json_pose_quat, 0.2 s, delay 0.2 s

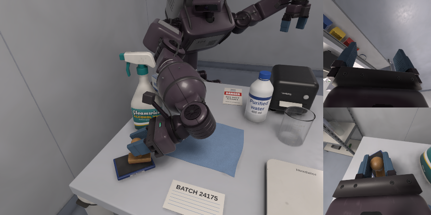R 895 -589 76, -36 -84 -41, -92 39 1, 30. L 553 315 195, 0 0 -100, 0 100 0, 94. Camera 1266 -631 422, -80 26 -55, 35 93 -7
{"right": {"position": [0.895, -0.589, 0.076], "rotation": [0.455, 0.464, -0.700, 0.296], "gripper": 0.030}, "left": {"position": [0.553, 0.315, 0.195], "rotation": [0.000, 0.000, 1.000, 0.000], "gripper": 0.094}}

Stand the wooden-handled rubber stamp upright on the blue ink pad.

{"right": {"position": [0.895, -0.589, 0.072], "rotation": [0.456, 0.464, -0.699, 0.296], "gripper": 0.055}, "left": {"position": [0.553, 0.315, 0.194]}}
